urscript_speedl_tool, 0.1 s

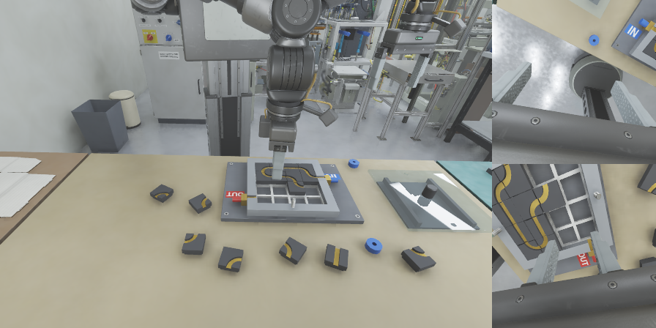R 76 308 434, 0 100 0, -11 0 -99, 45. L 382 175 623, 0 100 0, -97 0 -23, 110. Base. Camera 1265, 1 57 82, 100 -2 0

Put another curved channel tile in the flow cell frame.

speedl(in_tool([-0.006, 0.005, 0.005, 0.00, 0.00, 0.00]), a=5) # right
rq_move(151) # right
speedl(in_tool([0.000, 0.000, 0.000, 0.00, 0.00, 0.00]), a=5) # left
rq_move(0) # left
set_base([0.021, 0.000, -0.54])
